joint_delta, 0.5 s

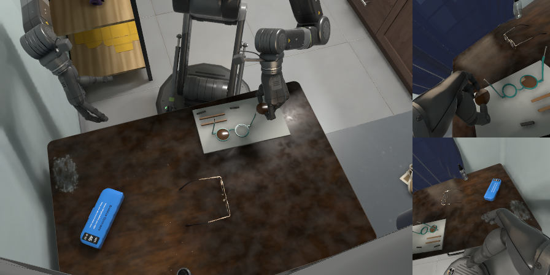R joints 49 59 -45 99 -89 63 -134, 477 -217 185, -29 68 -68, 93 4 -36, 96, tips 15 -12 123, 21 106 124, 4 106 125, -13 107 122, -28 104 102. L joints 7 30 -17 134 6 -102 57, 378 246 95, 2 -9 -100, -88 -48 2, 22, tips 16 -21 107, 17 -72 108, 6 -44 64, -10 -43 57, -22 -41 52. Torso joints 294. Base. Camera 966 149 1019, -44 -6 -89, -16 99 1

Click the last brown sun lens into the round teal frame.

Rt500500500 L504618588541790604294485t500496499i501504499m500500500r500500500l500500500
